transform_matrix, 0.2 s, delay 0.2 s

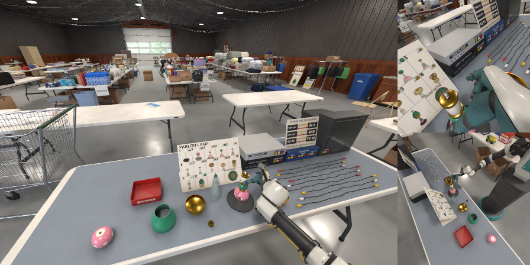R 506 -523 951, 74 20 -64, 26 -97 0, 73, tips 16 -13 123, 15 106 123, 6 44 78, -10 40 71, -21 39 63. Base. Camera 80 -42 1530, 81 -35 -47, -40 -92 0
matrix: 0.621 0.260 0.739 0.506 0.168 -0.965 0.199 -0.523 0.765 0.001 -0.644 0.951; gripper: 0.073; thumb: 0.016 -0.013 0.123; index: 0.015 0.106 0.123; middle: 0.006 0.044 0.078; ring: -0.010 0.040 0.071; little: -0.021 0.039 0.063
base: 0.000 0.000 0.000

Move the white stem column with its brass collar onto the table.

matrix: 0.621 0.261 0.739 0.525 0.169 -0.965 0.199 -0.519 0.765 0.001 -0.644 0.935; gripper: 0.050; thumb: 0.015 0.004 0.124; index: 0.015 0.090 0.126; middle: 0.007 0.044 0.075; ring: -0.010 0.040 0.066; little: -0.021 0.039 0.060
